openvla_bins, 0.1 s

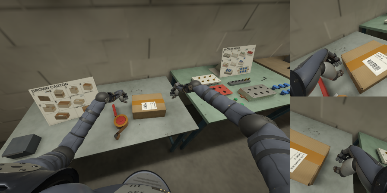R 217 -3 787, -29 69 66, -9 -71 70, 18, tips 15 30 124, 21 63 125, 4 63 125, -12 64 122, -28 66 109. L -144 26 752, 42 54 73, 1 80 -60, 18, tips 15 -30 124, 21 -63 126, 4 -63 125, -12 -64 122, -28 -66 109. Base. Head 9 47. Camera 1513, 0 -68 -73

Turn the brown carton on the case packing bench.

124 129 131 126 131 136 48 128 128 128 128 128 128 128 128 128 128 128 128 128 128 128 129 129 132 121 118 121 48 128 128 128 128 128 128 128 128 128 128 128 128 128 128 128 128 128 128 128 128
